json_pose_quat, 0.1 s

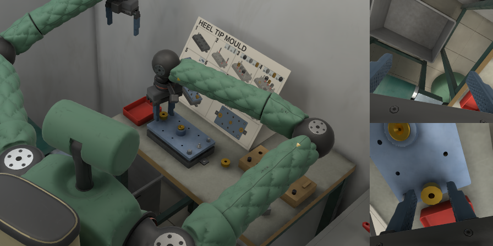R 590 127 73, 0 1 -100, -92 39 0, 45. L 797 453 188, 0 0 -100, 0 -100 0, 110. Camera -594 -631 1283, 65 37 -66, 54 -84 6
{"right": {"position": [0.590, 0.127, 0.073], "rotation": [0.003, -0.552, 0.834, 0.001], "gripper": 0.045}, "left": {"position": [0.797, 0.453, 0.188], "rotation": [0.001, 1.000, 0.000, -0.001], "gripper": 0.110}}

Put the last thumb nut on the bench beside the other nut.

{"right": {"position": [0.590, 0.128, 0.074], "gripper": 0.041}, "left": {"rotation": [0.000, 1.000, 0.000, -0.001]}}
